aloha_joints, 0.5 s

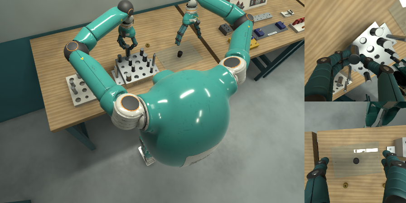R joints 74 68 -48 102 110 -115 -34, 372 -273 1047, -34 1 -94, 2 100 0, 126, tips 0 -75 146, 12 74 147, -12 74 147. L joints 92 40 -65 90 -88 97 -67, 470 66 1014, 0 0 -100, -72 -70 0, 18, tips 0 18 145, 12 -18 146, -12 -18 146. Torso joints 486. Base. Camera -211 302 1771, 37 -26 -89, -43 -90 8
[1.598, 0.706, -1.133, 1.570, -1.543, 1.700, -1.174, 0.15, 0.000, 0.018, 0.145, 0.012, -0.018, 0.146, -0.012, -0.018, 0.146, 1.297, 1.190, -0.838, 1.781, 1.914, -2.013, -0.585, 1.00, 0.000, -0.075, 0.146, 0.012, 0.074, 0.147, -0.012, 0.074, 0.147, 0.486, 0.000, 0.000, 0.000]

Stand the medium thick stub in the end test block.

[1.573, 0.702, -1.145, 1.576, -1.565, 1.675, -1.175, 0.03, 0.000, 0.001, 0.138, 0.012, -0.006, 0.142, -0.012, -0.004, 0.141, 1.296, 1.190, -0.838, 1.781, 1.914, -2.012, -0.586, 1.00, 0.000, -0.075, 0.146, 0.012, 0.074, 0.147, -0.012, 0.074, 0.147, 0.486, 0.000, 0.000, 0.000]
